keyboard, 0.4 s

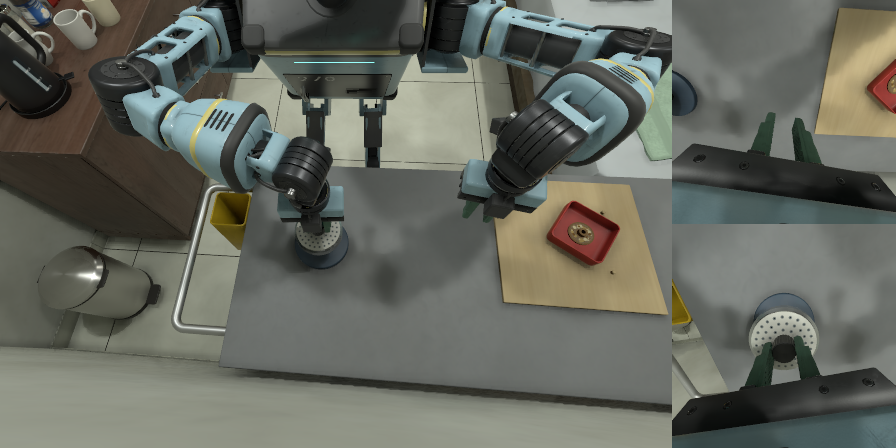R -65 603 252, 0 100 0, 100 0 0, 29. L 229 538 245, 0 100 0, 97 0 -26, 25. Base. Camera 709, -4 92 39, 100 5 0

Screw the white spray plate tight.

R> d1 e41 x29
